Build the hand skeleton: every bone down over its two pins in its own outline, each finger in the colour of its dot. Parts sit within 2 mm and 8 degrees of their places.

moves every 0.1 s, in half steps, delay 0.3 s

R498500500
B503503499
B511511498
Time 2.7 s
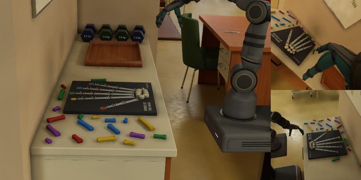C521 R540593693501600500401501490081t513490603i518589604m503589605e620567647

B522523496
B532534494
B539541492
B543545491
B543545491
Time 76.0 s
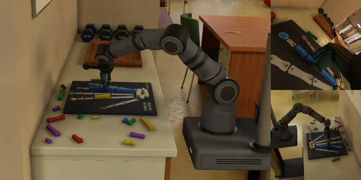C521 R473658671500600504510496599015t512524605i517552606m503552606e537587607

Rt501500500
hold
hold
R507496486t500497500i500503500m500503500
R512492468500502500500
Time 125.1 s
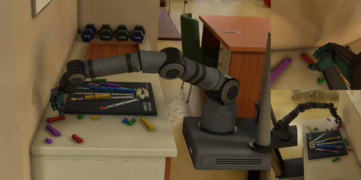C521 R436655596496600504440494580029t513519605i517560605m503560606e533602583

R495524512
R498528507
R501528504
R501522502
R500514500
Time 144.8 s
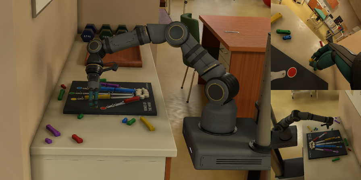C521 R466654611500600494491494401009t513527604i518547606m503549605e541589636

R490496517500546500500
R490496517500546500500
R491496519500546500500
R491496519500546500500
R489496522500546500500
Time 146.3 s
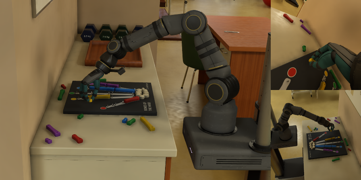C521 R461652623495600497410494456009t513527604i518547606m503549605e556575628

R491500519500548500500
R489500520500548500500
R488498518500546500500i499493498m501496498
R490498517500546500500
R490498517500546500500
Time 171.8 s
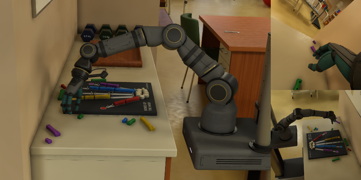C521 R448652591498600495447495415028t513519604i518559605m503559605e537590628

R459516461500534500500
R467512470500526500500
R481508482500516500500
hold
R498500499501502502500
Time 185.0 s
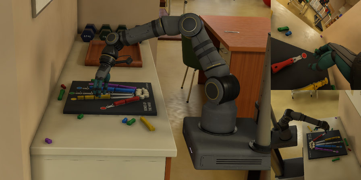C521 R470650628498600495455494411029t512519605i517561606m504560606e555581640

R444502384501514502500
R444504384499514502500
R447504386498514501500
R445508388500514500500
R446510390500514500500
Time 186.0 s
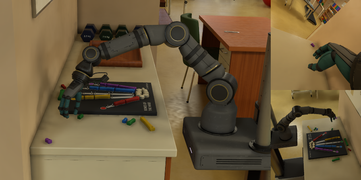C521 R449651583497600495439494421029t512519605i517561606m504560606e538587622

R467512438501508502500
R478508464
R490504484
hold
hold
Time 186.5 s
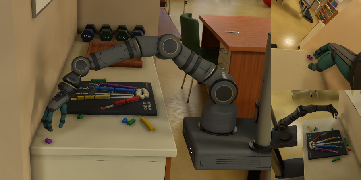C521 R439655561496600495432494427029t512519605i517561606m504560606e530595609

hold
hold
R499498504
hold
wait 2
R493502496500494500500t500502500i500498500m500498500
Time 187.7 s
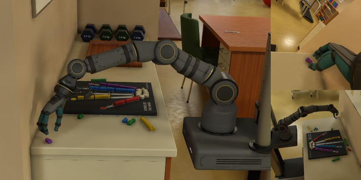C521 R436656558496600495434494425026t513520605i517559606m504559606e528599606

R498526501
R500522500
R501516502
R501510502
hold
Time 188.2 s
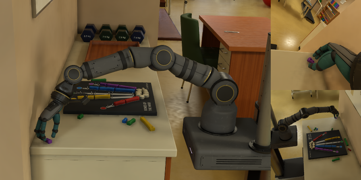C521 R434661557496600495435494424026t513520605i517559606m504558606e525604605

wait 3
R500502500t500505500i500493500m500494500
R500504500
Rt500506500i500493500m500494500
Rt500506499i500493499m500494499
Rt500507499i500493499m500494499
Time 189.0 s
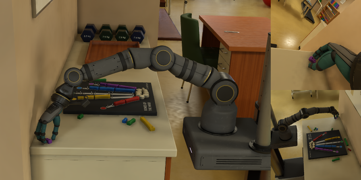C521 R434663557496600495435494424025t513521605i517559606m504558606e525604605

Ri500493500m500494500
Rt500501500i501500500m500497500
Rt501505498i500498498m500500499
Rt501509497i500496497m500499498
Rt501510497
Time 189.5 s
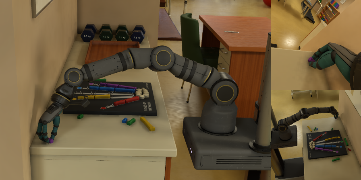C521 R434663557496600495435494424010t513526605i517548606m504548606e525604605

Ri500495499m500498499
Rt501508498
R500496500
R500490500m500497499
R504480501
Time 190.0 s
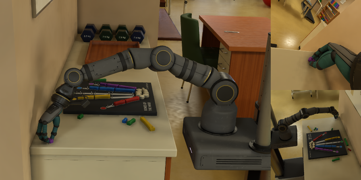C521 R434663557496600495435494424008t513527604i518548605m504549605e525605605

R506470500
R511462503
R514458505
R518464520500498500500
R522472537499494498500
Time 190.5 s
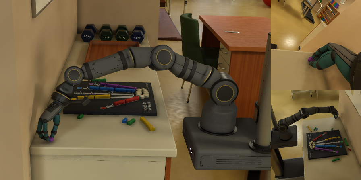C521 R435661557496600495435494424008t513528604i518548605m504549605e526603605

R529480563499490498500
R535482584500486500500
R541484599500484500500
R545484608500482500500
R549486613499482498500
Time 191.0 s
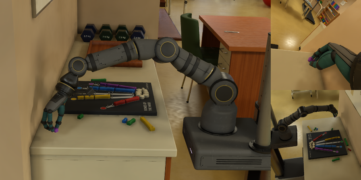C521 R439654562497600495437494423008t513528604i518548605m504549605e529597610

R550488617499480498500
R552490617499480498500
R552494617500480500500
R553498614499482498500
R553500612499482498500
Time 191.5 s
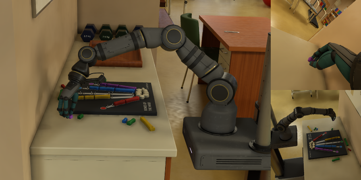C521 R448651584497600494447493416008t513528604i518548605m504549605e537589624

R550502609499482498500t501507498i499494498
R544502602500482500500
R535504586502486499500
R528504567501488498500
R517504539
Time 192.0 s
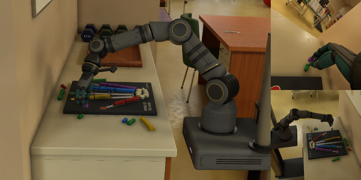C521 R458651607498600494459493409008t513528604i518548605m504549605e544586635

R510502520
hold
R501500502500500500500
hold
hold
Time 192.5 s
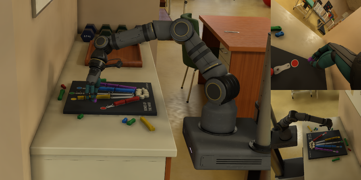C521 R464651620498600494466494406008t513528604i518548605m504548605e547587640

B500494500
B500482500
B500468500
R500500506 B499455500
B499445500
B499437500
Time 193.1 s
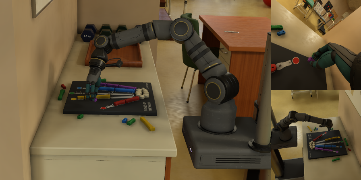C521 R464651622498600494466494406008t513528604i518548605m504548605e547587643

B499432499
B499430499
B499431500
B499435500
B499442500
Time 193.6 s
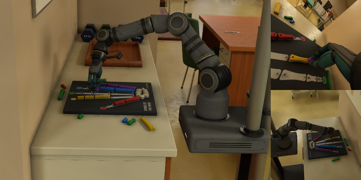C521 R463651650498600494466494406008t513528604i518548605m504548605e546587670

B499451499
B499463500
B500476500
hold
hold
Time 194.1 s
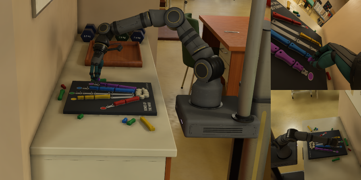C521 R461651683498600494466494406008t513528604i518548605m504548605e545587700

hold
hold
hold
hold
hold
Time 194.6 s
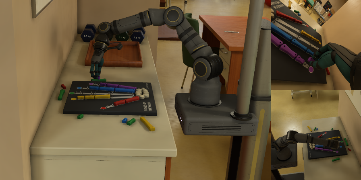C521 R461651686498600494466494406008t513528604i518548605m504548605e544587706

R499504504495498503500
R496508509489498505500t500507499
R496514509
R497516505
R500518500498498501500
R502518499
R500514500
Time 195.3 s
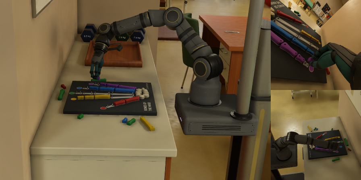C521 R461653688497599490467489406008t513527605i518547605m504548605e544588708

R500510500
hold
hold
hold
hold
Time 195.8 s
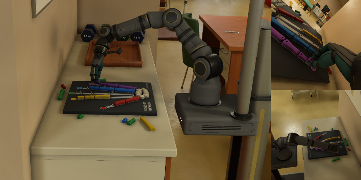C521 R461656688496599489467488406008t512527605i518547605m504548605e543589709

hold
hold
R500500500
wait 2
R498500499504504499500
R498500499506508500500
R498500499506508500500
hold
R500502500
hold
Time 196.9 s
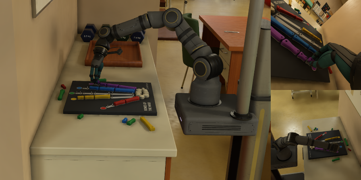C521 R461656687496600491465490407008t512527605i518547605m504548605e544589709

hold
hold
R501500502499502498500
hold
hold
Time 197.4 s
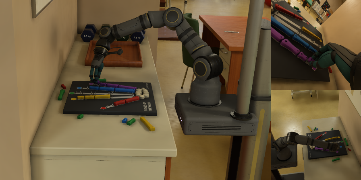C521 R461657687496600492464491407008t512527605i518547605m504548605e544588708

hold
hold
R500502500
Rt501508497m500498499
R500504500
R500506500
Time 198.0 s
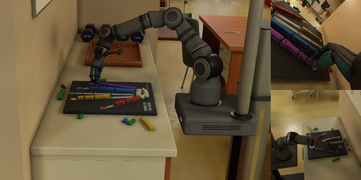C521 R461657688497600492463491408008t512527605i518547605m504548605e544588708

R500508500
hold
hold
hold
hold
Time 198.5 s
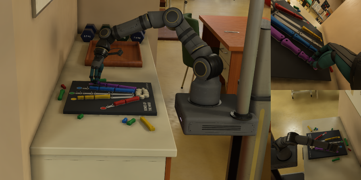C521 R461658688497600492463491408008t512527604i518547605m504548605e544588708

R498502501
R498506501
R498508501
R500508500
hold
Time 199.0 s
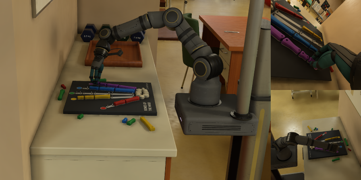C521 R461658688497600492463491408008t512527604i518547605m504548605e544589709

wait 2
R500502500t501504499i500497499m500499500
R500500500t500500501i500499500m500499500
Rt500499500i500501500m500501500
R500498500t500498500i500502500m500502500
R500494500t500498500i500503500m500503500
R500484500t500497500i500503500m500503500
R500472500t500494500i500508500m500507500
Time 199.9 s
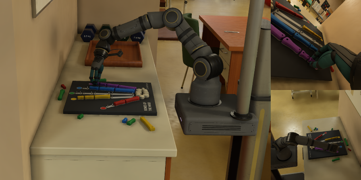C521 R461659688497600492463491408010t512526605i518548606m504549605e544589709

R502466499t500496500
R502474499
Rt501500500
hold
R499498502
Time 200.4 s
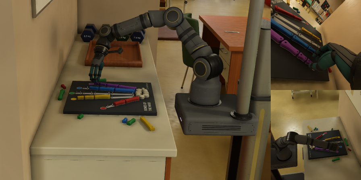C521 R461655688497600492463491408023t512521605i518556606m504556605e544588708

hold
hold
R489498499500508500500t500499500i500501500m500502500
R475494499500516500500
R454492498500528500500
R437492496500538500500t500499500i500501500
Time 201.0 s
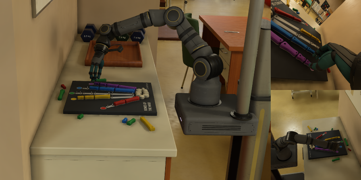C521 R461654688497600492463491408024t513521605i518557606m504557605e545587708

R426494495500544500500
R422496494502548499500
R422500494502548499500
R422504494500548500500
R422508494500548500500
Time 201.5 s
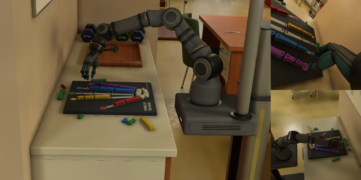C521 R452653687496600493445491417026t513520604i518559606m504559605e542588705

R424512494501546502500
R434512495502540501500
R451510497501530502500
R471506500500518500500
hold
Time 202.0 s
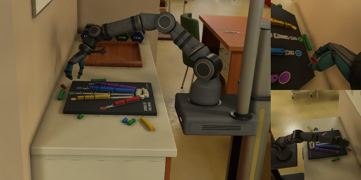C521 R436654686495600495421493440026t513520604i518559606m504559605e534592699

hold
hold
hold
R493504498501498502500
R488510495
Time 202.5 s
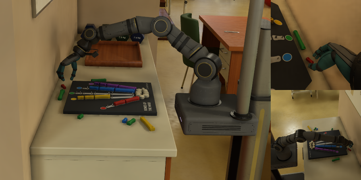C521 R429655686494600496413493451026t513520604i518559606m504559605e531595696

R483518492501498502500
R484522494
R488526495
R493526498
R500524500
R500522500
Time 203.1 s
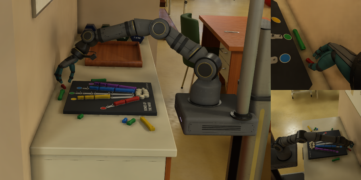C521 R427658685493600496414492450026t513520604i518559606m504559605e529598695

R502518499
R500512500
R500506500
hold
hold
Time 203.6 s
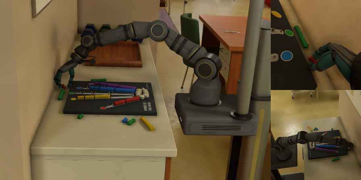C521 R426663684493600496414492450026t513520604i518559606m504559605e528600696

R500506500t500505500i500494500m500495500
R500508500
Ri500494500m500495500
R498508501t500505500i500494500m500495500
Rt500505500i500494500m500495500
Rt500506500i500494500m500495500
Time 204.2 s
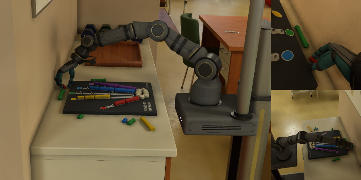C521 R427663684493600496414492450022t513521605i518555606m504556605e527600696

Rt500507500i500493500m500495500
Rt500508499i500493499m500495500
Rt500507499m500495500
Rm500499500
Rt501510497i499494498m500499499
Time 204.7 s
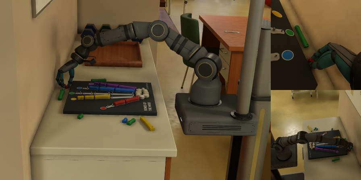C521 R427663685493600496414492450011t513524606i518547606m504548605e527600696

Rt501514496i499493497m500498498
R498504501
R500500500
R500498500498506501500
R498498501498514501500
R496498501500526500500
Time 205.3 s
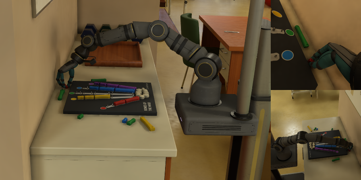C521 R427663685493600496414492450008t513525605i518545606m504547605e527600696

R494500502500534500500
R494500502502540499500
R495500503500540500500
R495500503500536500500
R497498503500528500500
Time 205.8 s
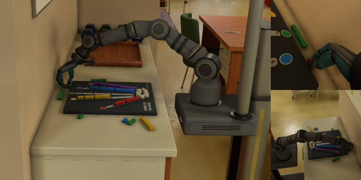C521 R426663685493600496408492461008t512526605i518545606m504547605e528597694

hold
hold
hold
hold
Rt501506499i500496499m500499500
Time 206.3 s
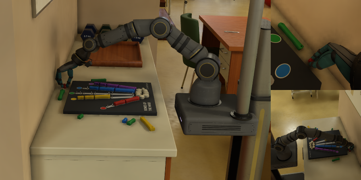C521 R426663685492600498402492483008t512526605i518545606m504547605e529594687

Rt500499500i500499500m500499500
Ri500501500m500501500
Rt500498500i500502500m500502500
Rt500499500i500503500m500503500
Rt500498500i500503500m500503500
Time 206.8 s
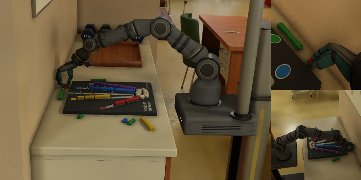C521 R426663685492600498402492484010t512524605i518546606m504548606e529594686

Rt500495499i500510499m500507499
Rt500498499i500508499
Rt500500499m500505500
hold
Rm500504501
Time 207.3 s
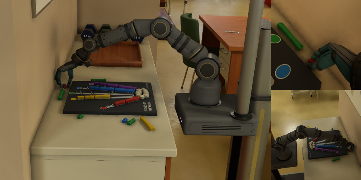C521 R426663685492600498402492484019t512521605i518552606m503553605e529594686

R500498500
Rm500504501
Rm500504501
Rm500504501
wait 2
R501498502t501501500m500500499
R502500501t501505499i500497499m500498499
R503500503499500498500t501508499i499495499m500497499
R503502503500498494500
R501502504t500505499m500498500
R499502502502498491500t499497501i500502501m500500501
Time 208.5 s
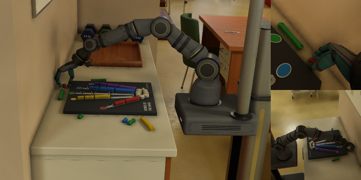C521 R426663685492600498402492484020t513523604i518556605m504555605e530593687

R499502502501498496500t500499500i500501500
Rt500504499i500497499m500498499
Rt500497501i501501501m500501500
Rm500501500
hold
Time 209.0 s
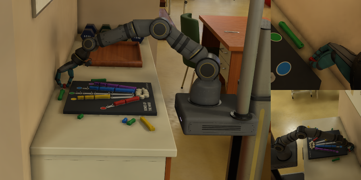C521 R426663686497600499402496483014t513527604i517553605m504554605e528595686

Rt500497501
Rt500497500
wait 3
R502502499
Rt500498501
hold
hold
Rt500497501
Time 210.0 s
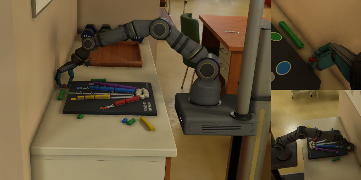C521 R426663686497600499402496482017t513525604i518554606m504554605e528595687

hold
Rt500504500i500493499m500495500
R501502502
Rt500505500m500495500
Ri500495500m500495500
Rt500502499i499499500m500499500
Rt501506498i499497499m500499499
Rt501510497i499495498m500499499
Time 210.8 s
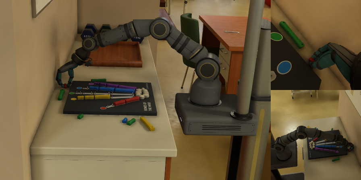C521 R427663686497600499402496482010t513527605i518549605m504550605e529594687

Rm500498499
hold
Ri500494498m500497499
hold
hold
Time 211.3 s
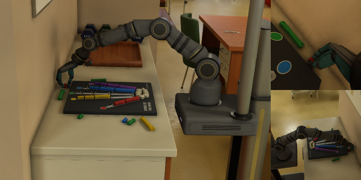C521 R427663686497600499402497482009t513528605i518548606m503549605e529594687

R500496500
R500490500
R502480501
R507470502
R513460503
R516458500
R522464488499506498500
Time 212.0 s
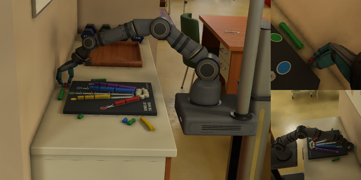C521 R427662686497600499402496482008t513528605i518548606m503549605e529594686

R530478473499514498500
R545488451499526498500
R558492432500534500500
R569492419500540500500
R575490411500544500500
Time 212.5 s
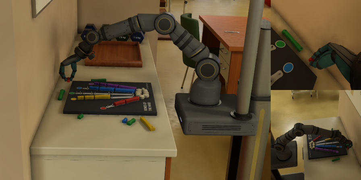C521 R431655683497600499401497487008t513528605i518548606m503549605e533588685

R577490409500546500500
R579490408500548500500
R579492408502548499500
R579492408502548499500t500509498
R577494409502548499500
